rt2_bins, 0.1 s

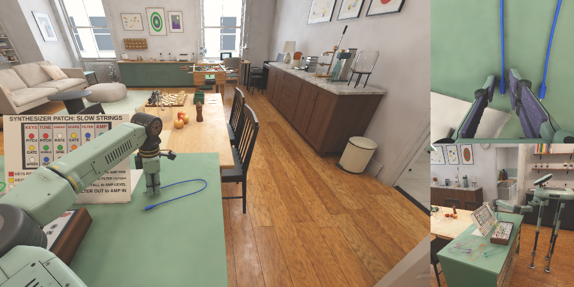R 722 214 21, -4 9 -100, -93 -38 0, 24. Base. Head -1 31. Camera 246 -2 490, 86 -2 -52, -2 -100 0

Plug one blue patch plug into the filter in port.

0 128 128 128 124 126 128 205 128 128 128 128 128
